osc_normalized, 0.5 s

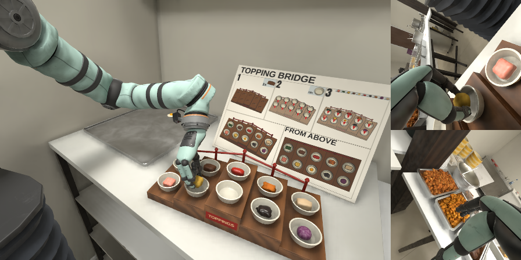R 390 -210 284, 0 0 -100, 100 0 0, 81, tips 13 -10 103, 18 89 104, 3 89 105. L 350 314 74, 30 -4 -95, 13 99 0, 13, tips 13 -21 104, 13 -55 106, 6 -36 60. Base. Camera 448 -19 394, -25 84 -48, 96 29 1

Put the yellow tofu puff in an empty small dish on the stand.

[0.000, 0.000, 0.000, 0.000, 0.000, 0.000, -1.00, 0.000, 0.000, 0.000, 0.000, 0.000, 0.000, 0.000, 0.000, 0.000, 0.004, -0.002, -0.045, 0.000, 0.000, 0.000, 0.78, 0.000, 0.000, 0.000, 0.000, 0.000, 0.000, 0.000, 0.000, 0.000, 0.000, 0.000, 0.000]
